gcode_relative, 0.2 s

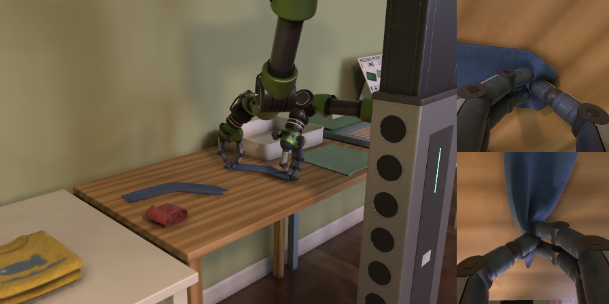R 332 -78 32, 0 0 -100, 5 -100 0, 0, tips 0 -4 141, 12 7 145, -12 7 145. L 571 -31 18, 0 0 -100, 82 58 0, 0, tips 0 7 145, 12 -8 146, -12 -9 146. Base. Camera -612 1091 589, 69 -65 -31, -69 -73 -1

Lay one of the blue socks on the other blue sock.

T1 G91 G1 X0.4 Y-0.3 Z1.6
T2 G91 G1 X-0.5 Y0.0 Z3.1
T2 M100 (thumb) 0.0 3.5 0.1
T2 M100 (index) 0.0 2.9 0.1
T2 M100 (middle) 0.0 1.0 -0.1
